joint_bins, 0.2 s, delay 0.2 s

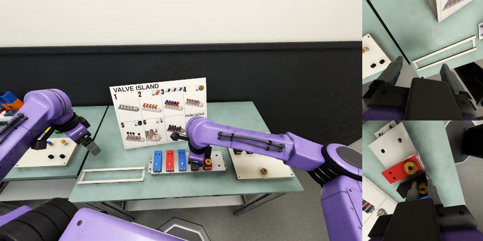R joints 84 19 91 110 -59 -112 -143, 375 23 80, 0 0 -100, -100 -1 0, 23. L joints 135 115 62 132 -35 -147 61, 312 436 148, 0 0 -100, -32 -95 0, 92. Torso joints 716. Base. Head 14 49. Camera 126 19 610, 64 16 -75, 25 -97 0

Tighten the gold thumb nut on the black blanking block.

142 128 117 129 131 143 201 1 127 127 130 128 130 127 129 249 126 128 128 128 128 128
